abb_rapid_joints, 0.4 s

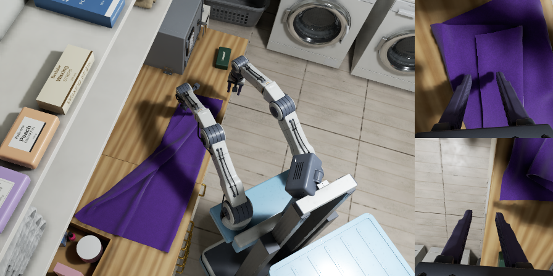R joints -7 46 56 -3 76 52, 841 -130 957, 5 -5 -100, 70 71 0, 40. L joints -3 53 56 13 64 118, 879 100 886, 12 -21 -97, -87 -50 0, 43. Torso joints 619. Camera -146 737 2822, 38 -29 -88, -48 -87 8
T_ROB_R: MoveAbsJ [-6.8,45.6,56.2,-3.1,75.6,52.1], vmax, fine, tool0;
T_ROB_R: g_MoveTo 40.0;
T_ROB_L: MoveAbsJ [-3.4,53.5,56.0,13.0,63.6,118.3], vmax, fine, tool0;
T_ROB_L: g_MoveTo 42.7;
Set_torso [619.3];

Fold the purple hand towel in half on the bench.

T_ROB_L: MoveAbsJ [-3.6,54.1,59.4,13.5,59.6,117.5], vmax, fine, tool0;
T_ROB_L: g_MoveTo 38.2;
